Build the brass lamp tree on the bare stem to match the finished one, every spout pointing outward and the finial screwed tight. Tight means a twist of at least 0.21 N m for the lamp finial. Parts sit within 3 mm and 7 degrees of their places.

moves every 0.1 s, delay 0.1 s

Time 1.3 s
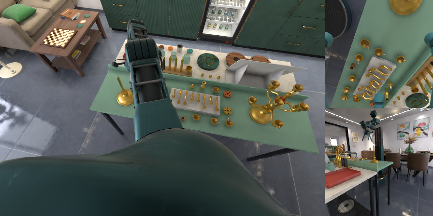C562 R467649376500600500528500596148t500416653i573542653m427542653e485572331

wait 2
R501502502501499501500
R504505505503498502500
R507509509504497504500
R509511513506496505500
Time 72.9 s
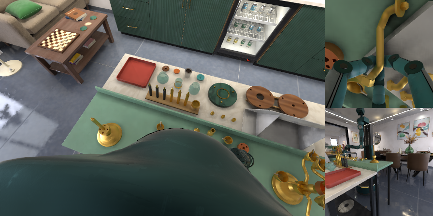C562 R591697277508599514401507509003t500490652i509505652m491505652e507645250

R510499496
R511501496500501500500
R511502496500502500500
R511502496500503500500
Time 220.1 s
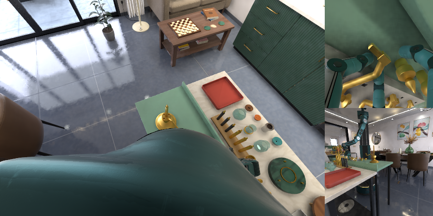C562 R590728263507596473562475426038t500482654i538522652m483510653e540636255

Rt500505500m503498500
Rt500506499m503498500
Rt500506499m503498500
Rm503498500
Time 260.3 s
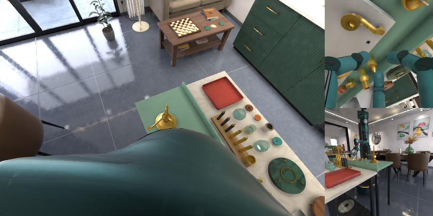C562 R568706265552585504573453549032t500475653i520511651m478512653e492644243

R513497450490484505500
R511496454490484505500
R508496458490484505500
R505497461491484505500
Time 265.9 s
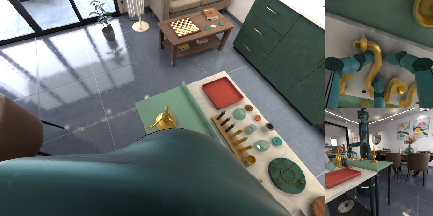C562 R572724214503600502479498598038t500479653i518511652m465520653e506645247

R500500500500505500500
R500500500500506500500
R500500500500507500500
R500500500500507500500
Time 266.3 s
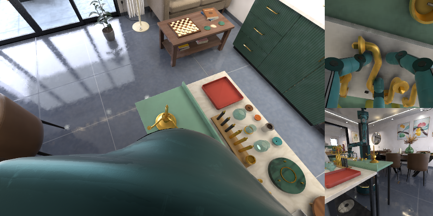C562 R572724214503600502486498599038t500479653i518511652m465520653e507645247

R500500500500507500500
R500500500500507500500t500499500
R500500500500507500500
R500500500500507500500
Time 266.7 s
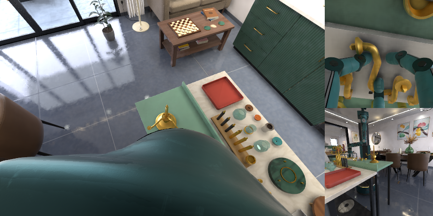C562 R572724214503600502496499600039t500478653i518511652m465520653e509645247

R500500501500507500500t500500499
R500500501500507501500
R500500500500507501500t500502499
R500499500500507500500t500503500
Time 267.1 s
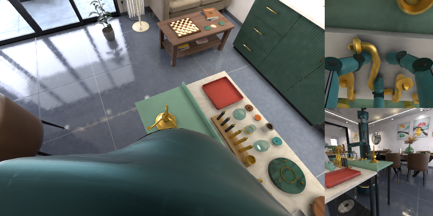C562 R572724214503600501506499600039t500477652i518511652m465520653e510645246

R500499500500507500500t500503500
R500500500500507500500t500503501
R500500500500507500500m500500499
R499500500500507500500t500500501
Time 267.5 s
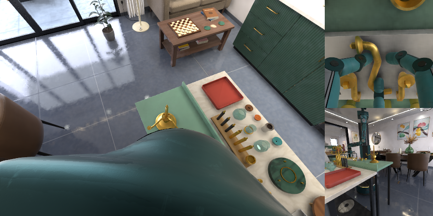C562 R572723214503600501516499599038t500480652i518511652m465520653e512644246

R500500500501506500500t500498500
R500500500501504500500t500496499
R500500500500503500500t500495498m500500501
R500501500500503500500t500498499m501500502
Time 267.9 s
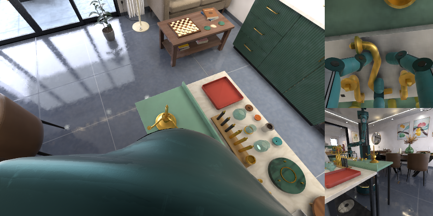C562 R572723214504600501524498597039t500478653i518511652m465520652e513644246

R500501500500503500500t500501500m502499502
Rt500504501
R499500500t500505501
Rt500505501i501500500m500500498
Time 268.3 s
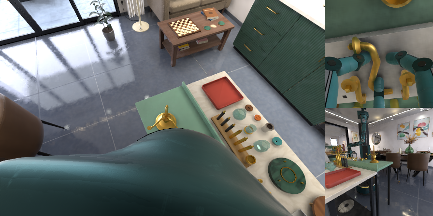C562 R572724214504600501527498596039t500477652i518511652m465520654e514644246

Rm498501498
Rt500501500m496502498
Rt500499498m496502498
R500500500500498501500t500496497m497502499
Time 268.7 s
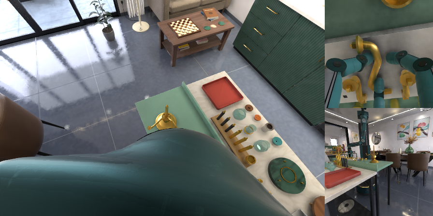C562 R572723214504600501527498596038t500481654i519511652m464521652e514644246

R501498500500497502500m501500501
R501497500499496502500
R501497499499496501500t500500501m503498501
R500497499500494501500
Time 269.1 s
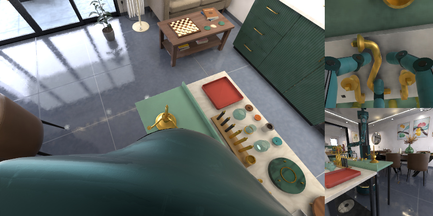C562 R572723214501600500524499597042t500477651i519511652m463521652e514644246

R500497499500493501500
R500497500500492501500t500501501
R500497500500492500500
R499497499500492500500
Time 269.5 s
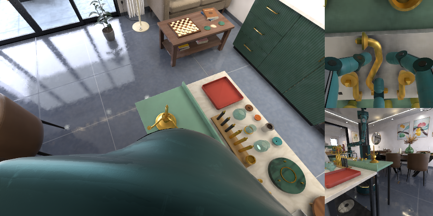C562 R572722214500600500515500599040t500478652i519511652m465520652e513644246

R498497499500492500500
R498498500500492500500
R498498500500492500500
R498499500500493500500
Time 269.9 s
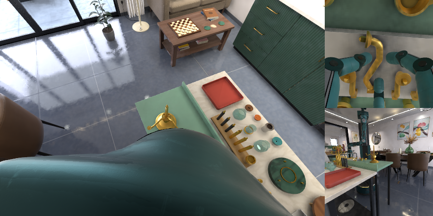C562 R571721214500600500503500600039t500478653i519511652m465520652e510645246

R498499500500494500500
R499500500500494499500
R499500500500495500500
R499500500
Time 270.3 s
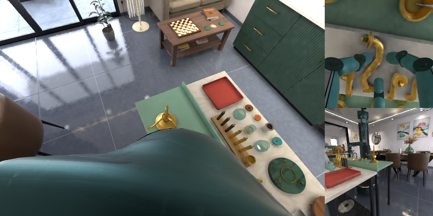C562 R571720213500600500494500600039t500478653i519511652m465520652e508645247

hold
hold
Rm505497501
Rm504498502
Rm504498502
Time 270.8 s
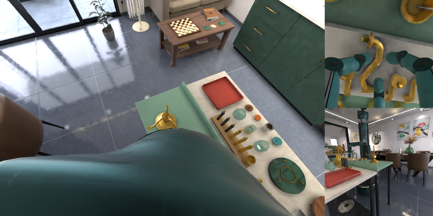C562 R570720213500600500491500600038t500478653i519511652m466520652e508645247

Rm504498501
Rm505497500
Rm506497500
Rm506496500
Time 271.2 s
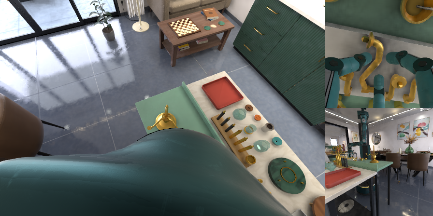C562 R570720213500600500491500600034t500478653i519511652m471517654e508645247

Rm506496500
Rm507496499
Rm507496498
Rm506497498
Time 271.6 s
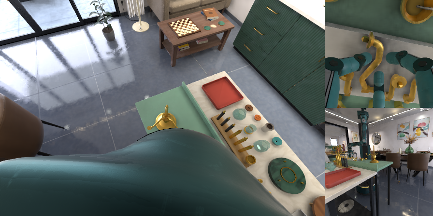C562 R570720213500600500491500600029t500478653i519511652m479512654e508645247

Rm504498499
hold
R499499500500497500500
R499499500500495500500
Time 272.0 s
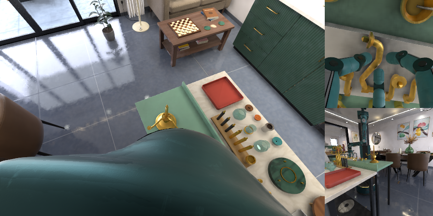C562 R570720213500600500491500600024t500478653i519511652m484509652e508645247

R499500500500494500500
R499500500500493500500
R498500500500492501500
R498500499500491501500
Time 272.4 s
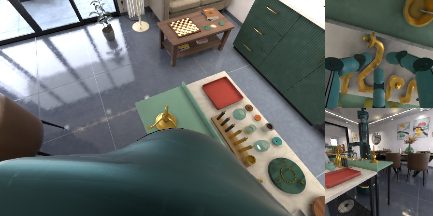C562 R570720214499600500483500599024t500478653i519511652m484509652e506645247

R498500499500490501500
R498500498500489501500
R498500498500489501500
R497500499500489501500
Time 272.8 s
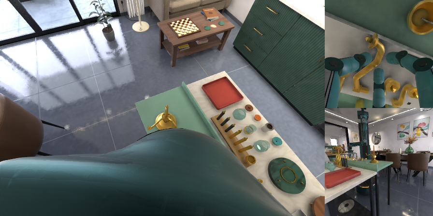C562 R569720213498600500469499595024t500478653i519511652m485509652e504645248

R497500500501489500500
R498500499501489500500
R499500499501488500500
R498500500501488501500
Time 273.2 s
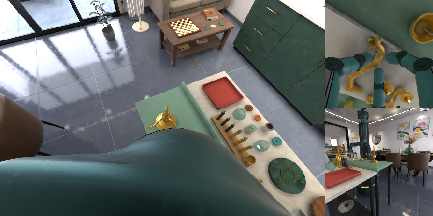C562 R568720213497600501455498589024t500478653i519511652m485509652e502645249

R497500499501489501500
R498500499500489501500
R498500499500489500500
R498501499501490500500
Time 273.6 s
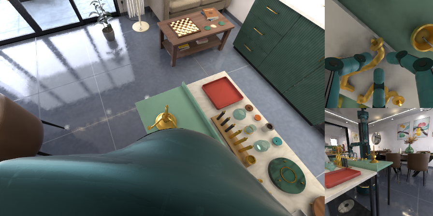C562 R567720212495600501441496580024t500478653i519511652m485509652e500645249

R498501498501491500500
R499501498501492500500
R499501499501494500500
R499501499501495501500
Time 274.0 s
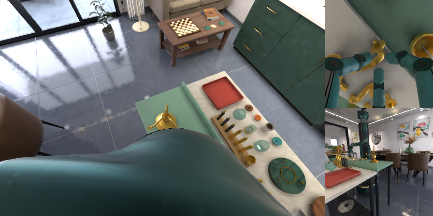C562 R567721212495600501430495572024t500478653i519511652m485509652e499645250

R498501499500495501500
R499501499500495500500
hold
hold
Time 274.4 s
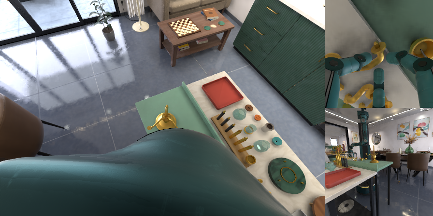C562 R566721211494600502425495566024t500478653i519511652m485509652e499645250

hold
R500502500
R499503500
R499504500
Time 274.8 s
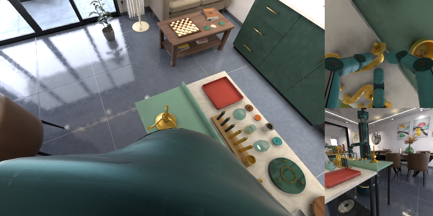C562 R566722211494600502425495566024t500478653i519511652m485509652e499645250

R499505500
R500505500
R500504500
hold
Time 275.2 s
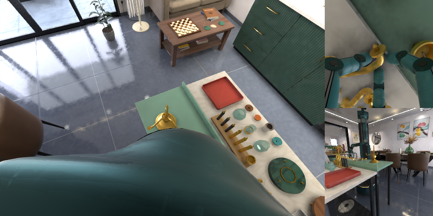C562 R566723211494600502425495566024t500479652i519511652m485509652e499645250

Rt500499500
hold
Rt500498501
Rt500497501
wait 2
Rt500497502
R500502500t500498502
hold
R500502500
Rt500497501
Rt500496500
Rt500499500i496498500m504498500
Rt500505502i496498501
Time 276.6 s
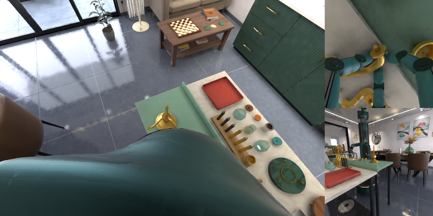C562 R566724211495600501425495566024t500479652i519511652m485509652e500645250

Rt500505502i496498501m504498500
Ri496497500m504498499
Ri495497500m504498500
Ri495497499m505497499
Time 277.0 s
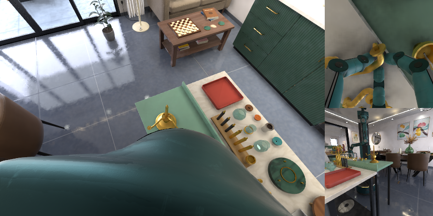C562 R566723211495600501425496566016t500482654i516509654m488507653e500645250

Ri494497499m505497499
Ri492496497m505497498
Ri491495496
Rm502499498
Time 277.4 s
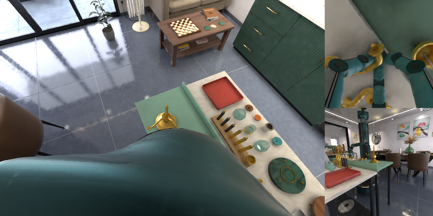C562 R566723211495600501425496566013t500482654i513507654m490506653e500645250

hold
hold
hold
R499502502
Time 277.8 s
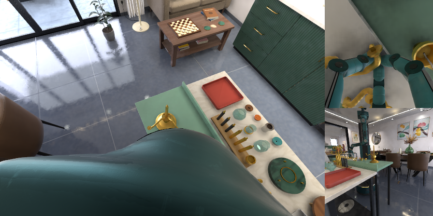C562 R566723211495600501425496566010t500482654i510506653m491505652e500645250

hold
R499501501i501501500m498501501
R499501501501500501500i502501499m497502501
R499500501i504502499m496502501
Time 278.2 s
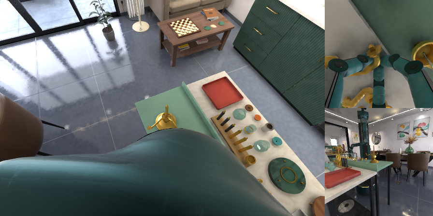C562 R566723211495600501425495566010t500481655i510506653m491505652e500645250

R499499501m498501500
R499498500i501501500m501500500
R500497500t500503500i499499501
R500497500i498499501m502499500
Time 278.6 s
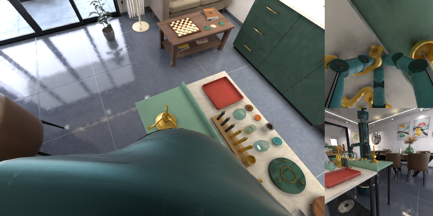C562 R566723211494600502425494566014t500483654i513508652m487507653e499645250

R500497500t500503500m503498499
R500497500t500503500m505497498
R500497500t500503500
R500497500t500503500m504498498
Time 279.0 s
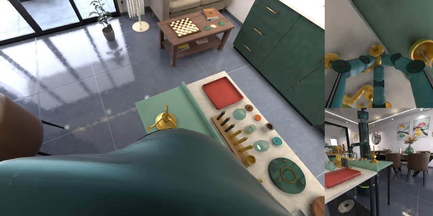C562 R566721211494600502425494566010t500485655i512507653m490506653e499645250

Rm502499498
Rm501500499
R500500500m499501500
Rm497502502
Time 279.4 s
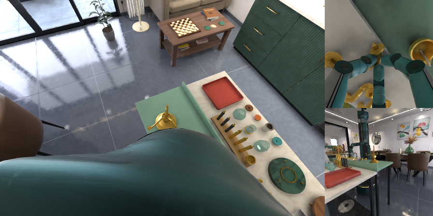C562 R566721211494600502425494566007t500486656i511506653m492505651e499645250

Rm496502502
Ri499500500m498501501
hold
Rm501499500
Rt500495500i504502500m496502500
Rt500495499
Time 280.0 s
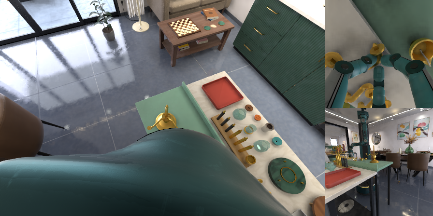C562 R566721211494600502425494566009t500487655i511506653m489507653e499645250

Rt500495499i504502500
Rt500495499i504502500m496502500
Rt500492501
Rt500494501
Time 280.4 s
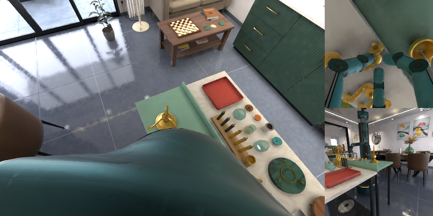C562 R566721211494600502425494566019t500481654i515509653m485509653e499645250

hold
Rt500502499
Rt500503498
Rt500504498
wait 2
R500497500500501500500
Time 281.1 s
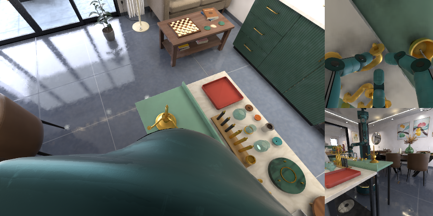C562 R566721211494600502425494566023t500479653i517510653m483510653e499645250

R501494501500502500500
R501494501500504500500
R502497501500506500500
R503499501500507500500
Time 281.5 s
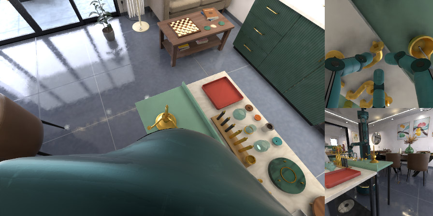C562 R566719212494600502428494569023t500480653i517510653m483510653e499645250

R503500501499509499500
R503499501499510499500
R503500502499511500500
R504499501499511500500
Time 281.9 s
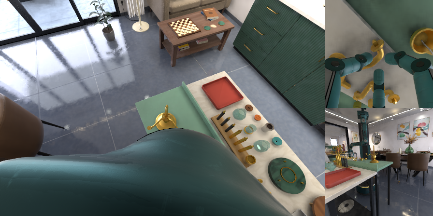C562 R567719212495600502437496578023t500480653i517510653m483510653e499645250

R504499501500511499500
R504500501500511499500
R504501502499511500500
R504500502499511500500
